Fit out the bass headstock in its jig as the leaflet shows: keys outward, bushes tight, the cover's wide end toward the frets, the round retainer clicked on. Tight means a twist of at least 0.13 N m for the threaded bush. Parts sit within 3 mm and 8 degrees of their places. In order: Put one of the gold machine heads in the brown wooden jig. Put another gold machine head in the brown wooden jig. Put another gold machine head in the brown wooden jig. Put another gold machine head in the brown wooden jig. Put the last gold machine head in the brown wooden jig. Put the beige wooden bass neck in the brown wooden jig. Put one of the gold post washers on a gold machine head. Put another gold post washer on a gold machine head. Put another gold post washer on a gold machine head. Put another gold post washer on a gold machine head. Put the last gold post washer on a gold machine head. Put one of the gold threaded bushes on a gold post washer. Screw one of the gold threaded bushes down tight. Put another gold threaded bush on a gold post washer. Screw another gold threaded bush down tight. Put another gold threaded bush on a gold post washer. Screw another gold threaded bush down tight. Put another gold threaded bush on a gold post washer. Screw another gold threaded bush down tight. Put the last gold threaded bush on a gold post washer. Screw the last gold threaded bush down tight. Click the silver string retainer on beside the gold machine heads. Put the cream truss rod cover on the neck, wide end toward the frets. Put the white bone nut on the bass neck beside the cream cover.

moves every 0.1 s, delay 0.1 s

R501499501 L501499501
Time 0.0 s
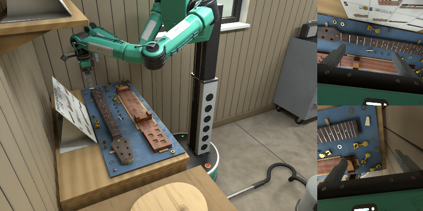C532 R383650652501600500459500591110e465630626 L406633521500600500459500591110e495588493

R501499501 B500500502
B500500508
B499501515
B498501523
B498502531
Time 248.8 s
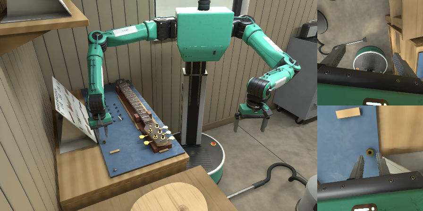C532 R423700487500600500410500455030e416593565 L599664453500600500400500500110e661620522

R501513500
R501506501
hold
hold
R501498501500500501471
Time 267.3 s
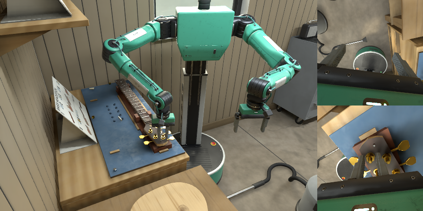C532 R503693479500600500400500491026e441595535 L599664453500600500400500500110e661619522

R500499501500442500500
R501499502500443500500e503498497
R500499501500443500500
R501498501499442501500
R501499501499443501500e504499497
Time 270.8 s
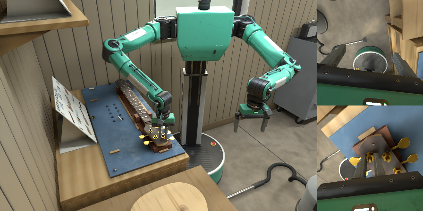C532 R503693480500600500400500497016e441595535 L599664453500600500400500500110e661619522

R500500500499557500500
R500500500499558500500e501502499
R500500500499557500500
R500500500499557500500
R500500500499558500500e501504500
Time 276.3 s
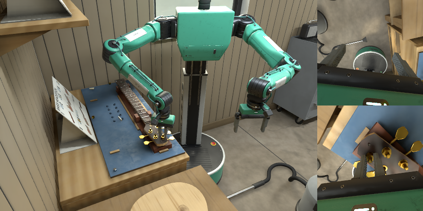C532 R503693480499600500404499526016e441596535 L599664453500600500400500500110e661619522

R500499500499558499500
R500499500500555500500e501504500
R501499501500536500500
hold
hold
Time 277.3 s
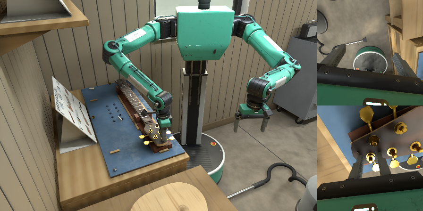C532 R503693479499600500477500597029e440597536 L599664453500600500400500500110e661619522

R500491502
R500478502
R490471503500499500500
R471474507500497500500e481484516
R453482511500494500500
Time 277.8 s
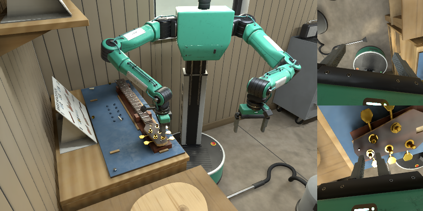C532 R501686480499600500477500597027e437594538 L599664453500600500400500500110e661619522

R442491515500493500500
R442498516500493500503
R447500516500493500500e478497531
R458499514501495500500
R472499510500497501500
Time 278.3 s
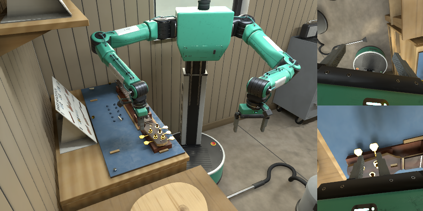C532 R475682485500600500466500594030e421590556 L599664453500600500400500500110e661619522

R482499508500497501500
R486499506
R481499509500498500500
R472499515500496500500
R464499520500495500500
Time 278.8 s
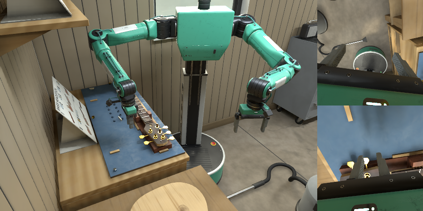C532 R459682490500600500460500592030e416589565 L599664453500600500400500500110e661619522

R461499522500495500500
R468499520500495500500
R479499514500496501500
R486498510500498501500
R487498510500498500500
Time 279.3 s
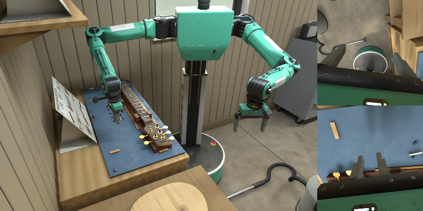C532 R441682500500600500452500588030e410589579 L599664453500600500400500500110e661619522

R481499515500497500500
R471499523500496500500
R467498528500495500500
R468499530500495500500
R475499525500496501500
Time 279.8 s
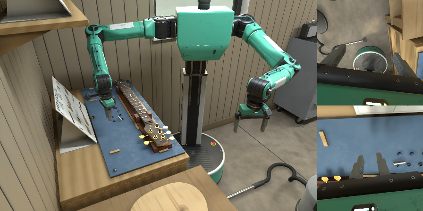C532 R428682509500600500446500584030e406589592 L599664453500600500400500500110e661619522

R485499516500497501500
R490499512500497500500
R488499514500498500500
R482499522500497500500
R473499533500495500500
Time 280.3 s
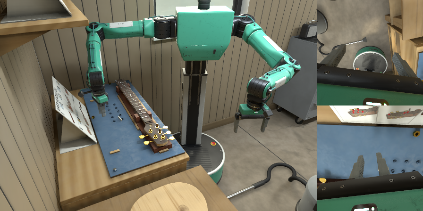C532 R417682518500600500441500581030e405588603 L599664453500600500400500500110e661619522

R467498542500494500500e500498537
R465498549500493500500e503501544 Le497501499
R468502548500493501500
R474509539500494501500
R482518528501496500500
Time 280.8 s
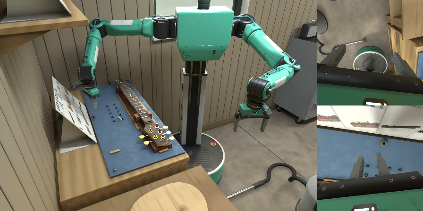C532 R400682540500600499432500573030e405587625 L599663453500600500400500500110e661619522

R491526514
R497529506
R500526502
R501518501
R501507501
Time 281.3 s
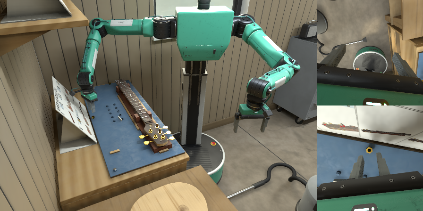C532 R394696547500600500429500571030e405587623 L599664453500600500400500500110e661619522

hold
hold
hold
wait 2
R502498500
hold
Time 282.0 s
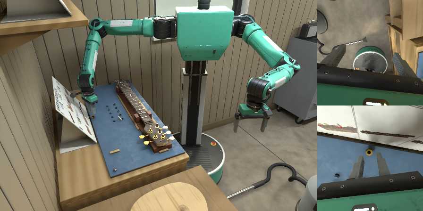C532 R394698548500600500429500571030e405587622 L599664453500600500400500500110e661619522

hold
hold
R500508500500501500500
R500516499500502500500
R501516499
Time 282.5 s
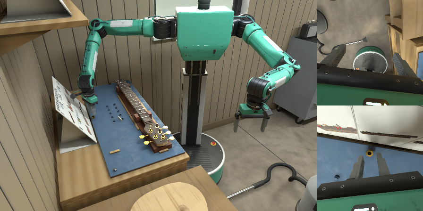C532 R394701547500600500430500572030e405587620 L599664453500600500400500500110e661619522

R501513500
R501506501
hold
hold
R501499501499500501471
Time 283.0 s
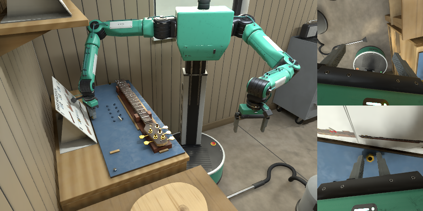C532 R394705547500600500431500572030e404588615 L599664453500600500400500500110e661619522

hold
R501499501500500500500
hold
R501492500
R501480500
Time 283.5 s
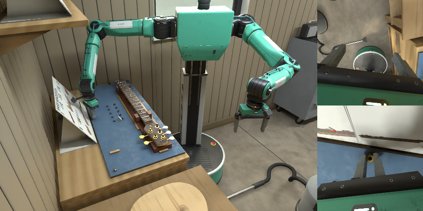C532 R394705547500600500431500572016e404587616 L599664453500600500400500500110e661619522

R501473501
R501474502
R501481502
hold
hold
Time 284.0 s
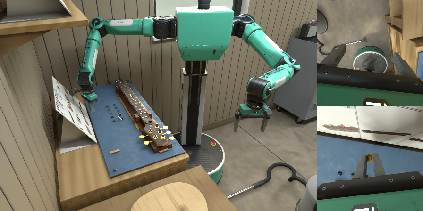C532 R394694547500600500431500572016e405586623 L599664453500600500400500500110e661619522

hold
hold
R501484501
R503470499500498500500
R509468493500489500500
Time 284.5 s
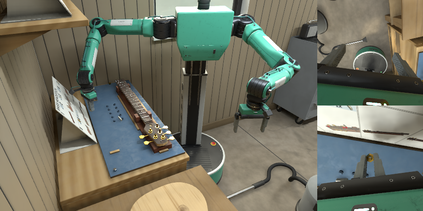C532 R394690546500600500430500572016e405586625 L599664453500600500400500500110e661619522

R515475486500478500500e501503498
R520486480500470500500
R523494475500465500500
R525499476500464500500
R525499477500464500500
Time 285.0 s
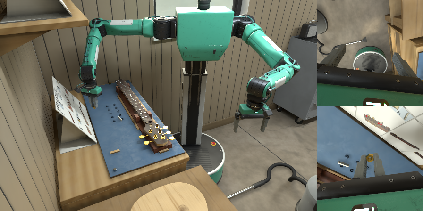C532 R402682538500600500407500536016e405586623 L599664453500600500400500500110e661619522

R525498478500464501500
R525498479500464501500
R524499480499467500500
R522499482499471500500
R516498488500478500500
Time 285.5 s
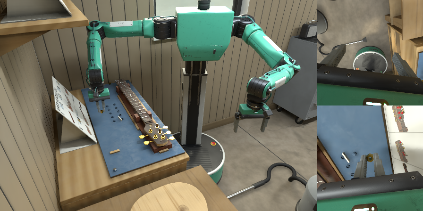C532 R417682525500600499407500464016e404587610 L599664453500600500400500500110e661619522

R512498492500485500500
R509499495500490500500
R507499497500491500500
R510498494500487500500
R515498490500481500500e500499483
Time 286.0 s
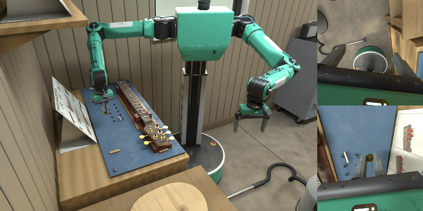C532 R422682520500600500419500441016e404588605 L599664453500600500400500500110e661619522

R521499486500473500500e501499477
R525499484499467500500e503501474
R527498484500466501500e503501474
R527498485500467501500
R522498488500473500500
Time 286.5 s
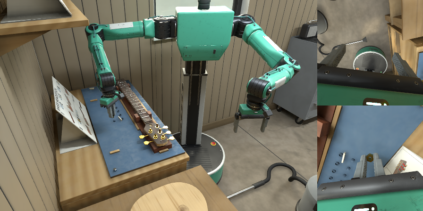C532 R434682512500600500463500407016e406588594 L599664453500600500400500500110e661619522

R517499492500479499500
R512499495499486500500
R508499497499491500500
R509498497500490500500
R512498495500486500500
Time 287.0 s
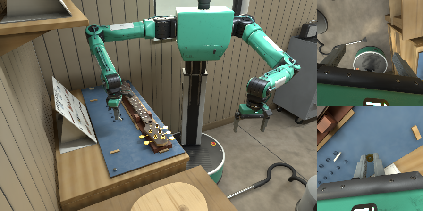C532 R441682508500600500492500400016e407589587 L599664453500600500400500500110e661619522

R518499492500479500500
R524499490500472500500
R529498488500467500500e508498473
R530498488499465500500
R528498490499468500500
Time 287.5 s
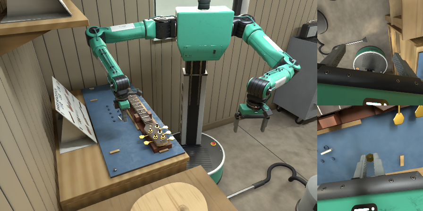C532 R453682503501600500542500409016e410589578 L599664453500600500400500500110e661619522

R524499493500474500500
R517499495500481500500
R511499497500487500500
R509498498500490500500
R510498498500490500500
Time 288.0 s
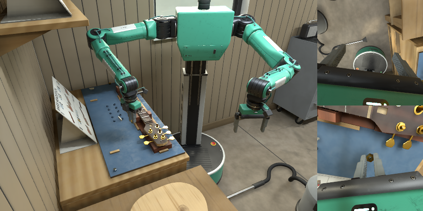C532 R463682499501600501574500433016e413590570 L599664453500600500400500500110e661619522

R515499497500485500500
R521499495500478500500e509499481
R527499494499471501500e511498478
R531498492499466500500e515500473
R533499493500464500500
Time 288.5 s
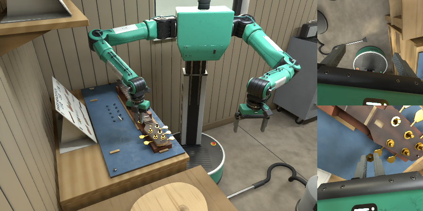C532 R474682496500600500595500468016e417589563 L599664453500600500400500500110e661619522

R534499493500464500500
R535498494500464500500
R534498495500464500500
R531499496500467500500e518498476
R528500497499471500500
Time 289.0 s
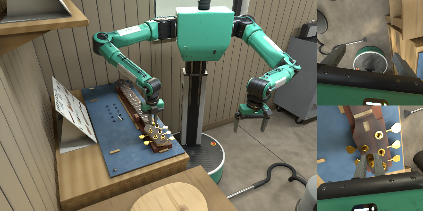C532 R492682493500600501594500535016e426590550 L599664453500600500400500500110e661619522

R520503498499479500500
R511506499500488500500
R505504500
R502501501
hold
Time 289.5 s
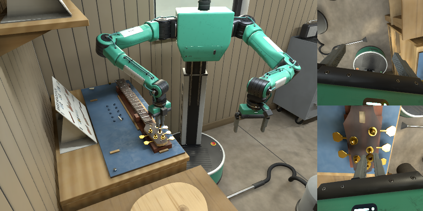C532 R499684492500600501581500559016e431590543 L599664453500600500400500500110e661620522

hold
hold
hold
R500499501
hold
R500499502
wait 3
